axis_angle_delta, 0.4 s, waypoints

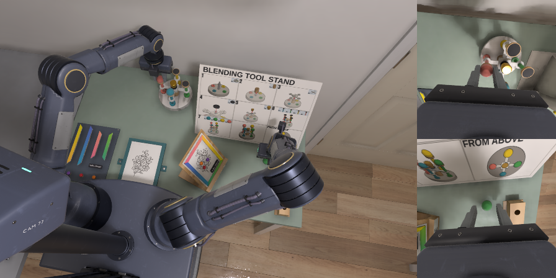R 373 -447 53, 18 0 -98, 0 -100 0, 44. L 596 18 126, 1 0 -100, 1 -100 0, 28. Base. Camera -9 -276 1105, 36 6 -93, 17 -99 0

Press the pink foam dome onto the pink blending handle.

right position: 0.0 0.0 0.0
left position: 0.0 0.0 -0.1; rotation: 0.18 0.98 0.01 0.1; gripper: 4.4
base: 0.0 0.0 0.0
